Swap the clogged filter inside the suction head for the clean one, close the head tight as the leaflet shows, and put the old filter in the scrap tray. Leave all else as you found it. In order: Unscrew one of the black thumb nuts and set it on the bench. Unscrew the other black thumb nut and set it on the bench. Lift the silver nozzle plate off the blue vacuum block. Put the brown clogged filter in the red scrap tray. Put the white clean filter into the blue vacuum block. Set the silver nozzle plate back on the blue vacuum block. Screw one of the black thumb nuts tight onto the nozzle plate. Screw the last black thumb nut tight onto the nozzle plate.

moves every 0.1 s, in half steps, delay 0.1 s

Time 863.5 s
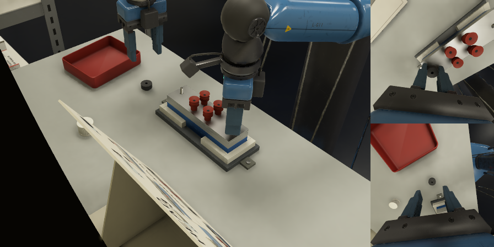C542 R482631449500600500587501550053e536590506 L528638396501600501514499599027e600588428

hold
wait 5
L500492500500500500490
L501484503
L501478503
L500476500
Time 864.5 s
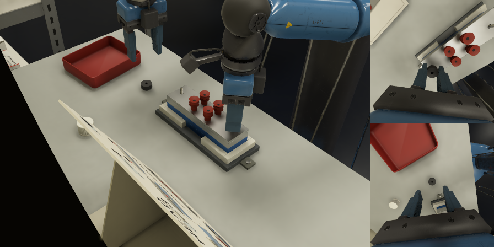C542 R482631449500600500587501550053e536590506 L528635397500600501514499599027e600588428

L499472497500504500500
L504470495500508500500
L510474487500512500500
L518480477500516500500
L525492471500518500500
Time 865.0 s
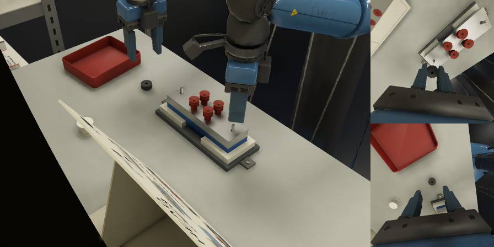C542 R482631449500600500587501550053e536590506 L530628394500600501521499598027e600588427

L530504471500520500500
L530508469500522500500
L533508468498522499500
L533508468498522499500
L530508469500522500500
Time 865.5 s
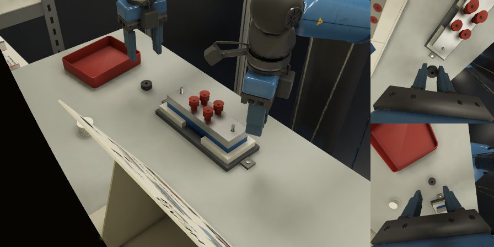C542 R482631449500600500587501550053e536590506 L538629386500600500541499591027e603589427

L530508469500522500500
L530512471498522499500
L525522476498522499500
L519532480500522500500
L511536485499520502500
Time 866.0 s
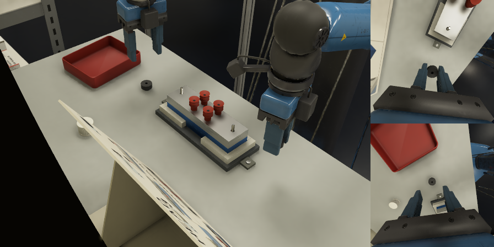C542 R482631449500600500587501550053e536590506 L546634378501600500559499580027e607589427

L505538493500520500500
L501538498500520500500
L498536499499518502500
L498534499497516501500
L500532500498512499500
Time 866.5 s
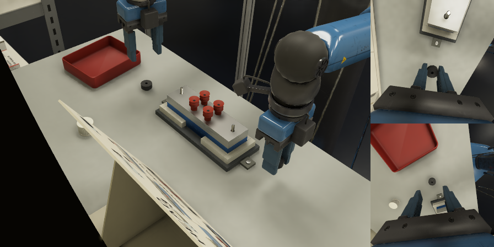C542 R482631449500600500587501550053e536590506 L546644376500600500573500568027e608589427

L499528502500506500500
L499524502
L500522500
L500516500
L500508500
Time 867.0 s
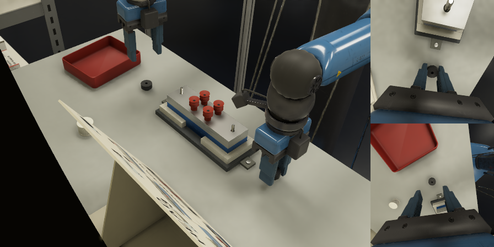C542 R482631449500600500587501550053e536590506 L546652376500600500576500565027e608590427

hold
hold
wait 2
L502502501
hold
L502502501
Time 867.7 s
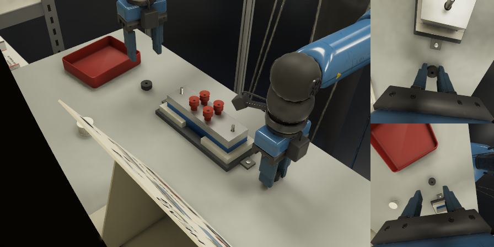C542 R482631449500600500587501550053e536590506 L546653377500600500576500565027e608590427

L502502501
L500504500
L500504500
hold
L502502501
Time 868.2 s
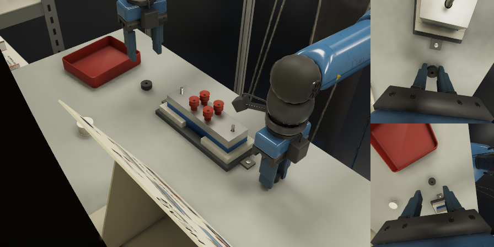C542 R482631449500600500587501550053e536590506 L546654377500600500576500565027e608590427

L500502500
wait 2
L500500500
hold
L500502500
hold
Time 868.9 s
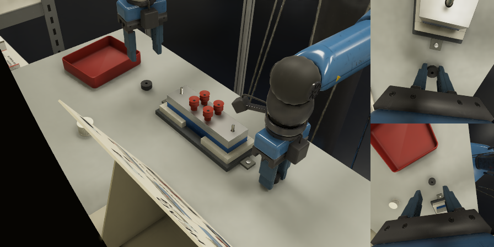C542 R482631449500600500587501550053e536590506 L546654376500600500576500565027e608590427

L500502500
L500502500
L500502500
L500500500
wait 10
L500500500500500500516
hold
hold
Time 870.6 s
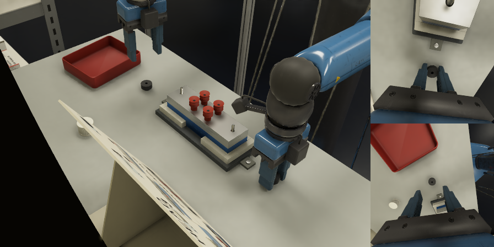C542 R482631449500600500587501550053e536590506 L546655376500600500576500565027e608589427

hold
hold
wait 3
L500490500
L499482502
L499476502
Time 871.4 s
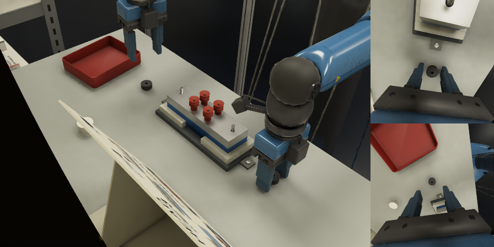C542 R482631449500600500587501550053e536590506 L546654376500600500576500565043e608590427

L500474500
L500470500
L498466499500500500504
L499462497
L501458498500500500509
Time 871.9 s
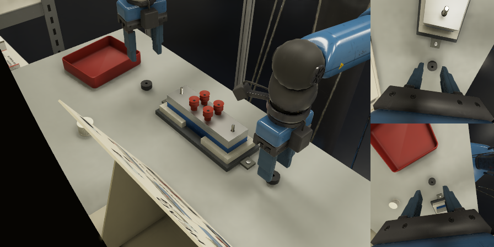C542 R482631449500600500587501550053e536590506 L546646377500600500576500565043e608590427

L500456500
L498454504500500500506
L491456511
L481460518500500500505
L473472528
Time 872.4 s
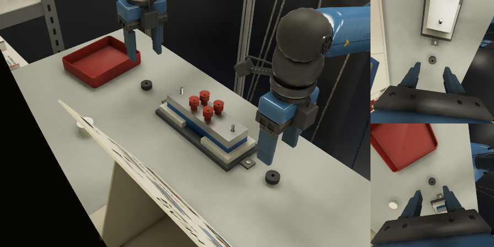C542 R482631449500600500587501550053e536590506 L545634377500600499576501565058e607589427

L467486536501500498506
L466494540
L465494542500502500506
L462496543
L462498545502500501504
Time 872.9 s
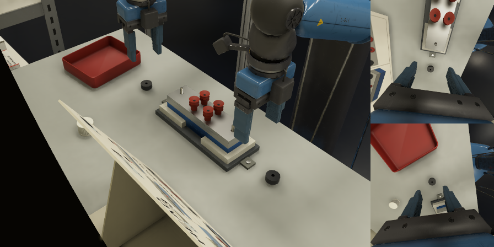C542 R482631449500600500587501550053e536590506 L536629387500600499576500565075e603589427

L462500545
L462500543
L465500542
L465498542
L467498542
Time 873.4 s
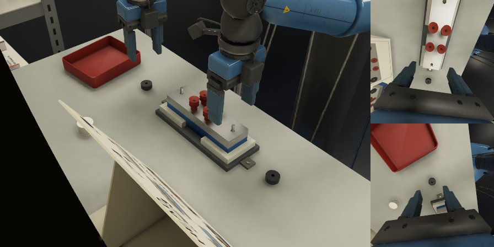C542 R482631449500600500587501550053e536590506 L526629399500600500576500565079e598588428

L470500540
L472508536
L473520534
L481530525
L490534513499500502500
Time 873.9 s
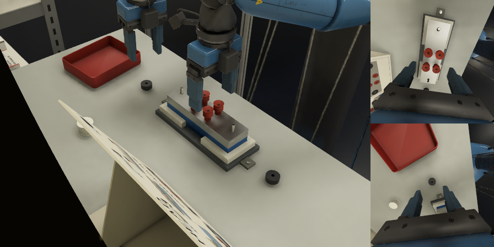C542 R482631449500600500587501550053e536590506 L517632410500600500576500565079e593587429

L497536503
L500536500
L501534498
L501530498
L500522500
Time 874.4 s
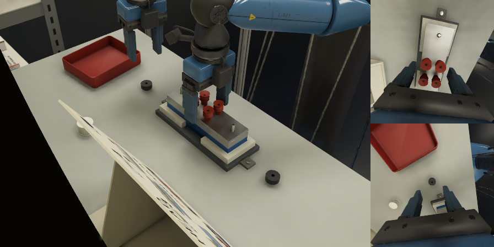C542 R482631449500600500587501550053e536590506 L516642411500600499576500565079e594587430

L500516500
L500508500
hold
hold
L498500504500500500493
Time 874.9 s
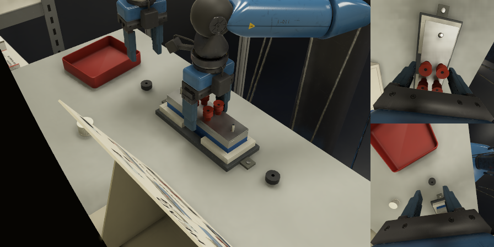C542 R482631449500600500587501550053e536590506 L516645411500600499576501565079e594587430

L495500507500500500485
L493500506
L494500504
L497498503503502499500
L499498502
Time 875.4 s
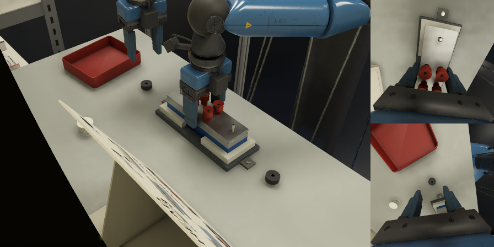C542 R482631449500600500587501550053e536590506 L515646413500600500576500564064e593587430

L500500500500500500500
L500500500500500500460
L500500500500500500460
L500500500500500500460
hold
L502498501500500500460
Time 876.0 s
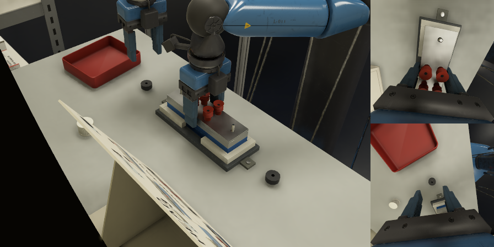C542 R482631449500600500587501550053e536590506 L515646413500600500577500564056e592587430

L500498500500500500490
L500498500500500500490
L500498500500500500490
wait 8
L500496500
L500494500
L500490500
L499486502
L499482502
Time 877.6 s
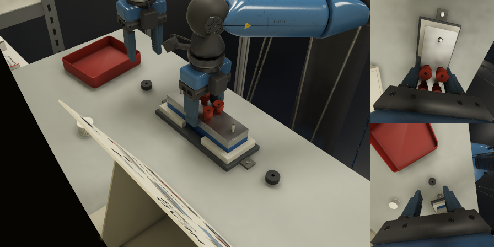C542 R482631449500600500587500550053e536590506 L515645413500600501577499564056e593587430

L500478500
L500478500
L500474500
L500476500
L500480500
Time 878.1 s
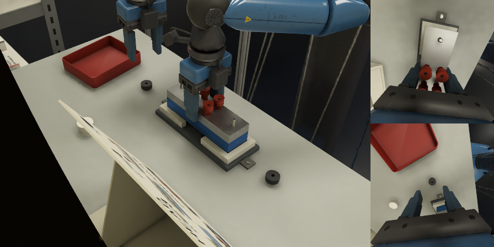C542 R482631449500600500587501550053e536590506 L515642413500600501577499564056e592587430

L502482501
L502480501
L502480501
L502480501
L500482500
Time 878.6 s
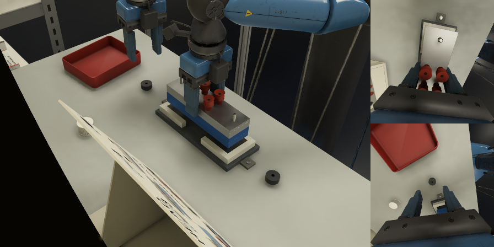C542 R482631449500600500587500550053e536590506 L515638412500600501577500564056e592587430

L499482502
L499482502
L502482501
L502482501
L501482503
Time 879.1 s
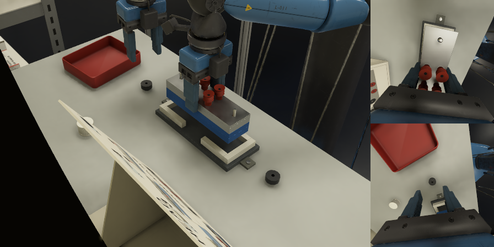C542 R482631449500600500587500550053e536590506 L514635412500600501577499564056e592587429

L501484503
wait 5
L501492503
hold
hold
L502492501
hold
hold
hold
hold
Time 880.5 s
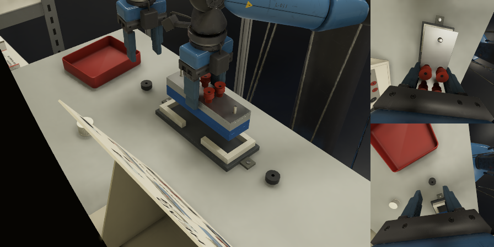C542 R482631449500600500587500550053e536590506 L514634413500600501577499564056e592586429

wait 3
L501496503
L501502503
L501504503
L502504501
L502504501
L502502501
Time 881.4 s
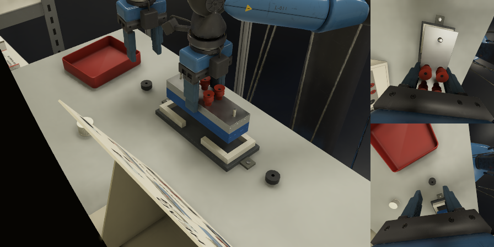C542 R482631449500600500587500550053e536590506 L514636413500600501577500564056e592587430

L502502501
L502502501
L502502501
L503502499
L503500499
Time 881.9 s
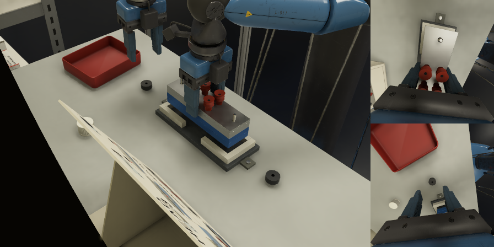C542 R482631449500600500587500550053e536590506 L515639413500600501577499564056e593587430

L500498500
L499498502
L499498502
hold
L502494501
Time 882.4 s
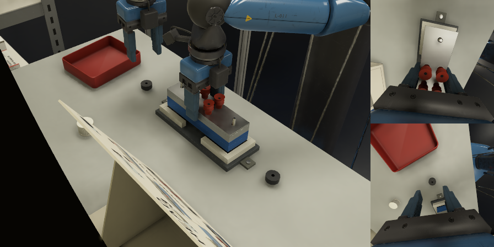C542 R482631449500600500587500550053e536590506 L515642413500600501577499564056e593587430

L502496501
L502498501
L500496500
L500496500
L500496500
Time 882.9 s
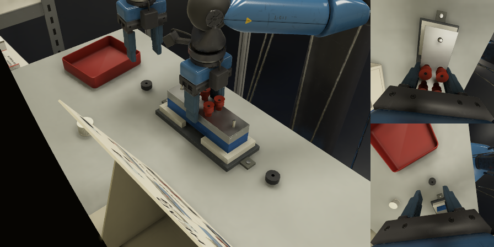C542 R482631449500600500587501550053e536590506 L515643413500600501577499564056e593587430

L501496503
L501496503
L504496502
L504496502
L502496501
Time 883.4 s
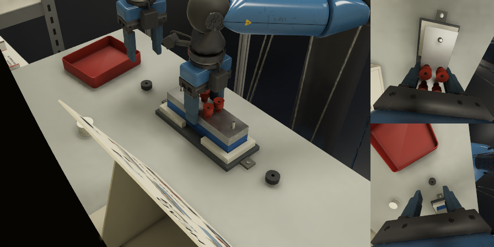C542 R482631449500600500587500550053e536590506 L515644413500600501577500564056e593587430

L500496500
L500496500
hold
L500494500
hold
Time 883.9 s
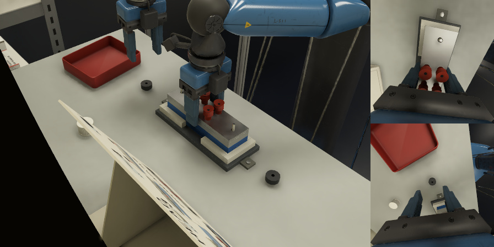C542 R482631449500600500587500550053e536590506 L515645413500600501577499564056e593587430

L502494501
hold
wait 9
L501494503
hold
L500494500
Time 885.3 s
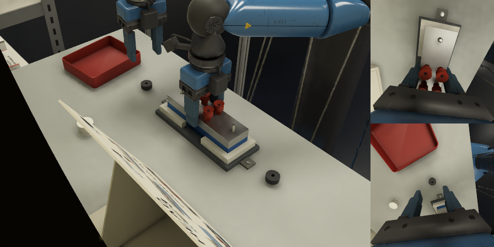C542 R482631449500600500587500550053e536590506 L515646413500600500577500564056e593587430

L502494501
L502496501
hold
L501498503
hold
hold
hold
L500492500
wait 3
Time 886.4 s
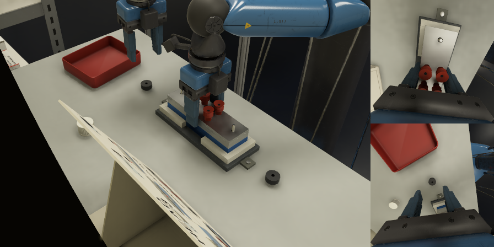C542 R482631449500600500587500550053e536590506 L515646413500600500577499564056e593587430

L502492501
hold
hold
hold
L502498501500500500514
L502498501500500500508
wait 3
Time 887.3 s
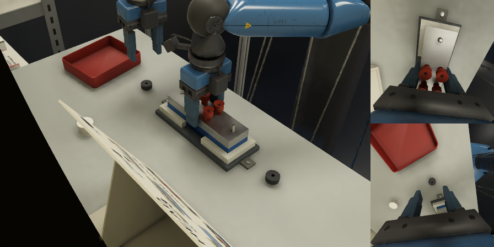C542 R482631449500600500587501550053e536589506 L515646413500600500577500564057e593587430

hold
hold
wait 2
L500500500
L498500499
L498500499
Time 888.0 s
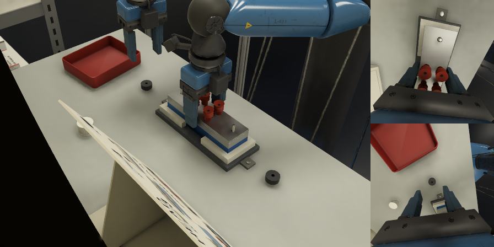C542 R482631449500600500587501550053e536590506 L515645413500600500577500564064e593587430

hold
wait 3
L500496500
L500494500500500500460
L500496500500500500460
L500498500500500500460
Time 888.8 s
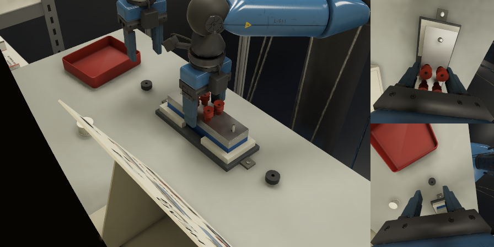C542 R482631449500600500587501550053e536590506 L515645413500600500577500564064e593587430

hold
hold
L500500500499500502490
L500500500499500502490
L500500500500500500490
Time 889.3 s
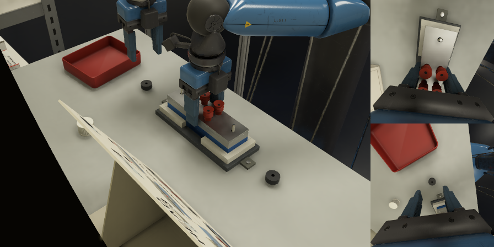C542 R482631449500600500587501550053e536590506 L515645413500600500577500564056e593587430

hold
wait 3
L499498502
L501496503
L499494502
L498492499
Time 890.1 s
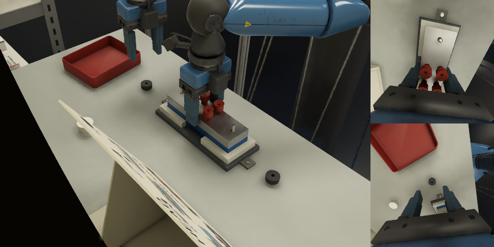C542 R482631449500600500587501550053e536590506 L515645413500600500577499564056e593587430

L498490499
L500490500
hold
hold
hold
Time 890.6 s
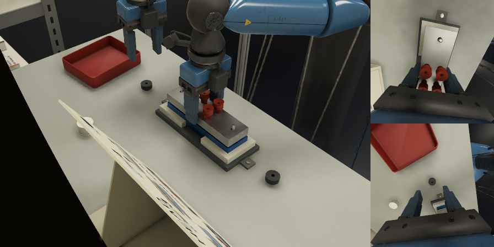C542 R482631449500600500587501550053e536590506 L514644413500600500577500564056e593587430

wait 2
L500494500
L499490502
L499486502
L502484501
L500482500
L500484500
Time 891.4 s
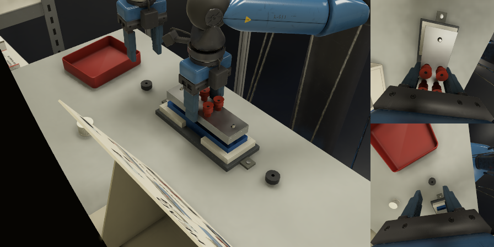C542 R482631449500600500587501550053e536590506 L514642413500600500577500564056e592587430

L500486500
L502486501
L500486500
L500486500
L501486498
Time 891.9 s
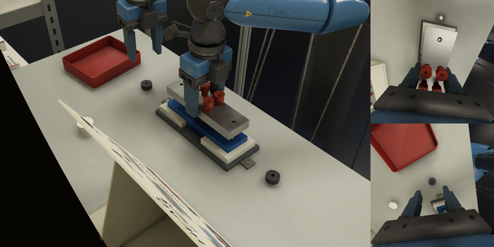C542 R482631449500600500587501550053e536590506 L514639413500600500577500564056e592587430

L500486500
L500486500
L500484500
L500484500
L502486501
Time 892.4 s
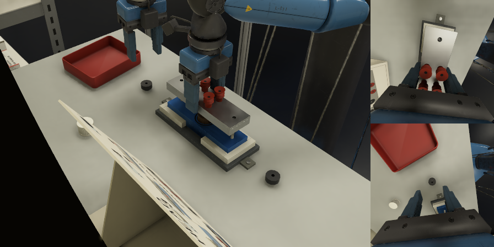C542 R482631449500600500587501550053e536590506 L514636412500600500577500564056e592587429

L502490501
hold
hold
L503486497
L507480494
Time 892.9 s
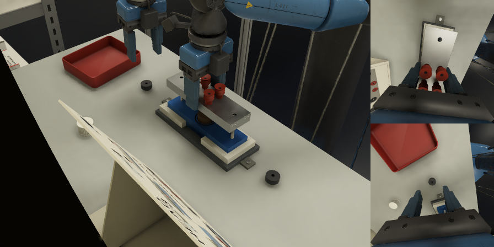C542 R482631449500600500587501550053e536590506 L515634412500600500577500564056e592586429

L513482486
L520488478
R507498494 L524492473
R513498486 L528494470
R516498483 L531496468
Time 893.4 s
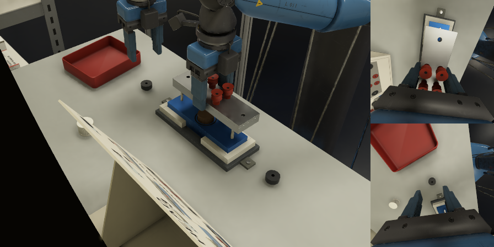C542 R482631449500600500587501550053e536590506 L519631408500600501577500564056e594587429

R519498480 L534498465
R521500476 L534496465
R524500473 L537496464
R528498470 L538498462
R528498469 L538498462
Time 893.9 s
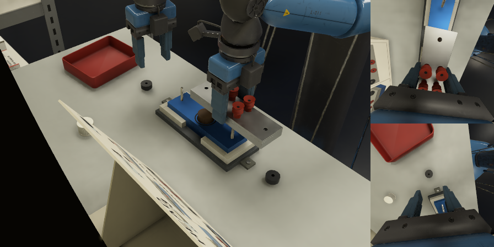C542 R488631442499600500587500550053e536589504 L528631398500600501577500564056e600588428

R530498465 L539498460
R531498463 L538496457
R534500465 L536496456
R535500463500500500504 L534494460
R535498463 L533494462
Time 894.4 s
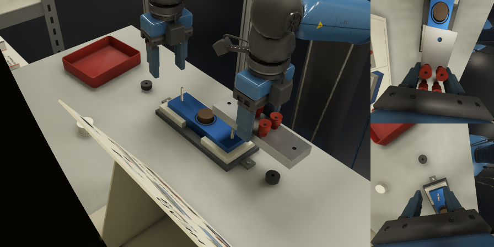C542 R496631433499600500587501550053e536589500 L538631386500600501577500564056e605589427

R534496465 L533496464
R534496466499500497497 L532496466
R531498468 L530494469
R531502468 L526496474
R532504466 L523498477
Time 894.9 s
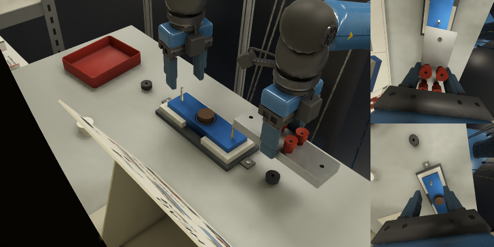C542 R506631423500600500587500550054e536588495 L547631376500600501577500564056e607589426

R528504469 L519498480
R526506474 L515496485
R521510476 L508496492
R517512479
R515510485 L500496500
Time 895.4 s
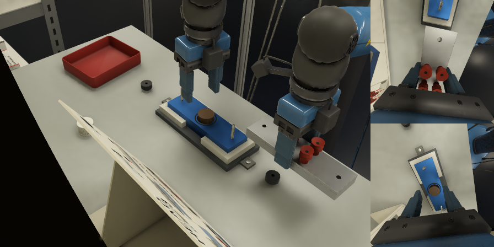C542 R513632415500600500587500550054e537586489 L552631371500600501577500564056e608589426

R514506488
R507504494
hold
hold
hold
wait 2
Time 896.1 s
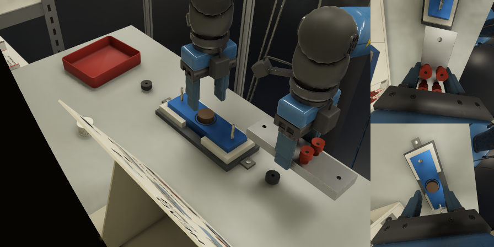C542 R516635411500600500587500550054e537586488 L552631371500600500577500564056e607589425

hold
R502498501
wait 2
R499502502
R499506502
R501512503
R502514501500500500503
R502518501
